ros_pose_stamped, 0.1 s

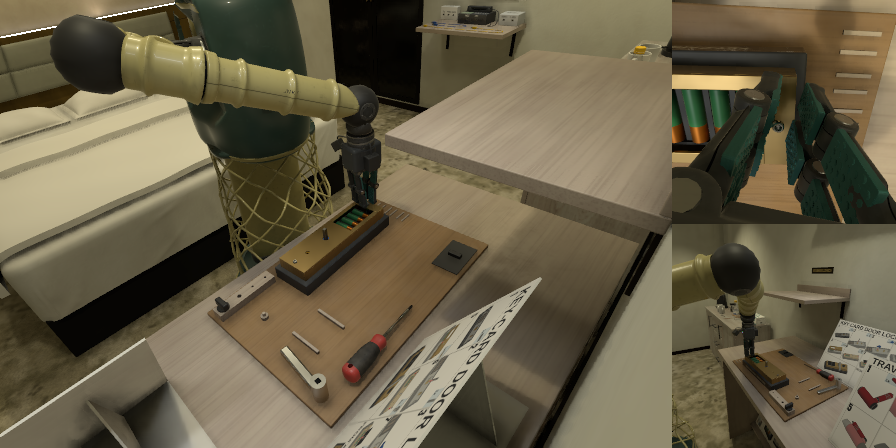R 585 97 86, 0 0 -100, -14 99 0, 16. Base. Camera 1304 -265 620, -74 29 -61, 42 90 -9
pose: {position: {x: 0.5850, y: 0.0974, z: 0.0857}, orientation: {x: -0.071, y: 0.997, z: 0.001, w: 0.002}}
gripper: {position: 0.0164}
base: {forward: 0.0000, left: 0.0000, turn_left: 0.000}

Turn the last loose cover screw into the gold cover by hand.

pose: {position: {x: 0.5871, y: 0.0915, z: 0.0849}, orientation: {x: -0.285, y: 0.958, z: 0.002, w: 0.002}}
base: {forward: 0.0001, left: 0.0000, turn_left: 0.000}
